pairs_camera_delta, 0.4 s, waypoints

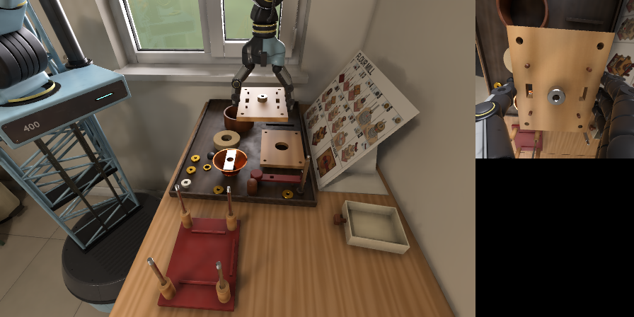R 72 -177 687, 3 75 66, 100 3 -8, 134, tips 0 -77 177, 30 81 179, 0 81 179, -30 80 179. Camera 1364, -3 -75 -66

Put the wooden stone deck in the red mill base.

position x=-68 y=+81 z=-130 rotation rx=-0.4 ry=-1.0 rz=-0.1 grip=-15 thumb thumb_x=+0 thumb_y=+29 thumb_z=+2 index index_x=+0 index_y=-13 index_z=+3 middle middle_x=+0 middle_y=-13 middle_z=+3 ring ring_x=+0 ring_y=-15 ring_z=+3
